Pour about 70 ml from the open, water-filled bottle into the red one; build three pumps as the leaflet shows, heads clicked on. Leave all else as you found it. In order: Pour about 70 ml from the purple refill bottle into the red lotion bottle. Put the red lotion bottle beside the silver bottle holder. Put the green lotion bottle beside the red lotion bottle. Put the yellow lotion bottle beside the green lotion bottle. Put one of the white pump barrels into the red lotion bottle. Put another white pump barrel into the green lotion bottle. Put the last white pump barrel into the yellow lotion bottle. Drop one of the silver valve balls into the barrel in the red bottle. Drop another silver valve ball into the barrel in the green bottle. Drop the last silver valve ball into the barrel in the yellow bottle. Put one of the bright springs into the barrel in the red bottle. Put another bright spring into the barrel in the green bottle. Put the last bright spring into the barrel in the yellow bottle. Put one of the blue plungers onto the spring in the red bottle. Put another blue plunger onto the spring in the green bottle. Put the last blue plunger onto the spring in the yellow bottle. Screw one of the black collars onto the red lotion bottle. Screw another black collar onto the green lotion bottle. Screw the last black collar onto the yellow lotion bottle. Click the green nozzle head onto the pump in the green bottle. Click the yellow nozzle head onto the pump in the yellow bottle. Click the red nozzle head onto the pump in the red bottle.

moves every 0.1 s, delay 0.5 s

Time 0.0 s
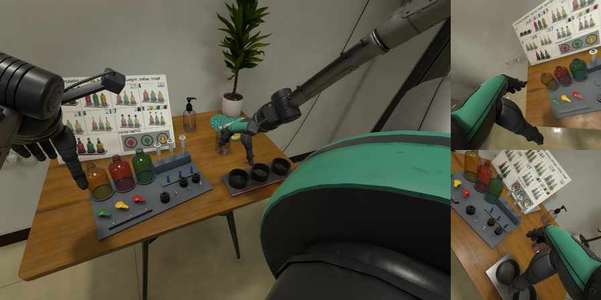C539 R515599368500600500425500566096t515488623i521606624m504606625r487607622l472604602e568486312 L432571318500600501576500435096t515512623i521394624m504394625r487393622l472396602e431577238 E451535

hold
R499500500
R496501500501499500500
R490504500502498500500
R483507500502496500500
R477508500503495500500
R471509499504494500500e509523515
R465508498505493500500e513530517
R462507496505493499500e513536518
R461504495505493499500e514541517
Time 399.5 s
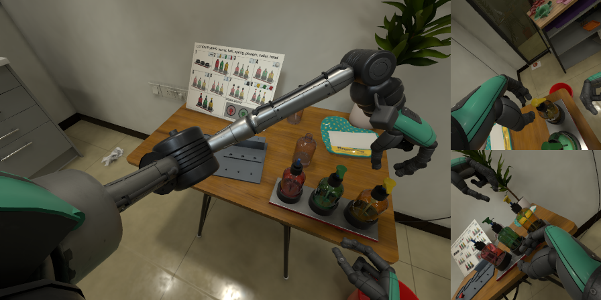C545 R558621290450514585586500551015t515532624i523562625m506562625r490540566l479539560e603576179 L577582317506600499406506532027t515474624i524432625m506431625r490459563l479461557e476567312 E527539

L454506526500493501500
L454507526500493501500
L455511527500492502500
L456514526500492502500
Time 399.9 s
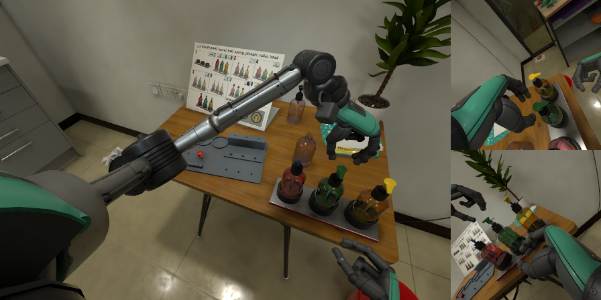C545 R558621290450514585586500551015t515532624i523562625m506562625r490540566l479539560e603576178 L561584326505600500403505523032t515477624i524429625m506429625r490459565l479461559e459570315 E527539

L457518525499492501500
L457521525499492501500
L457522525500492501500
L457522525500492501500
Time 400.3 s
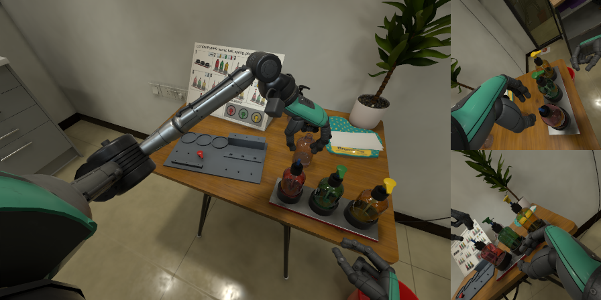C545 R558621290450514585586500551015t515532624i523562625m506562625r490540566l479539560e603576178 L540587339505600500401505511033t515477624i524429625m506429625r490460566l479461559e442572315 E527539

L458522524500492501500
L458523524500492501500
L458523525500492501500
L458522525500492501500
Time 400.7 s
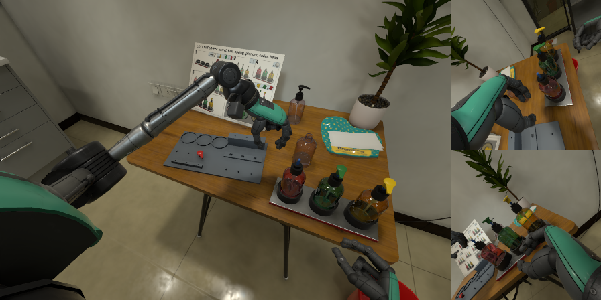C545 R558621290450514585586500551015t515532624i523562625m506562625r490540566l479539560e603576178 L522595349503600500400503499033t515477624i524429625m506429625r490460566l479461559e428573311 E527539

L458522525500492501500
L457522524500492501500
L458522524500492501500
L460521523501492501500
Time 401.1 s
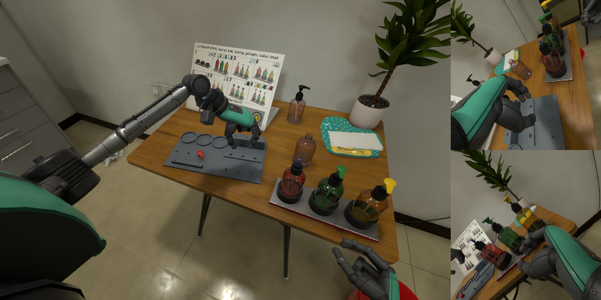C545 R558621290450514585586500551015t515532624i523562625m506562625r490540566l479539560e603576178 L506603358502600500401502489033t515477624i524429625m506429625r490460566l479461559e416572306 E527539

L465519521501493501500
L471517517500495501500
L480515511500496501500
L488514507
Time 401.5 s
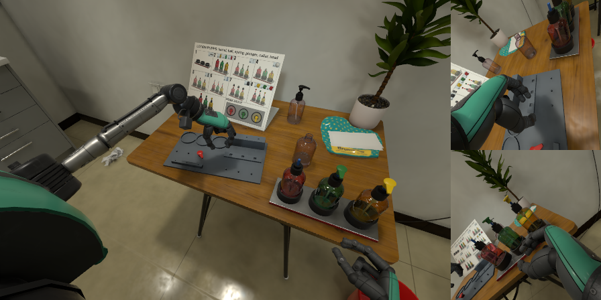C545 R558621290450514585586500551015t515532624i523562625m506562625r490540566l479539560e603576178 L486613370501600500403501476033t515477624i524429625m506429625r490460566l479461559e410571303 E527539

L495509503
hold
hold
hold
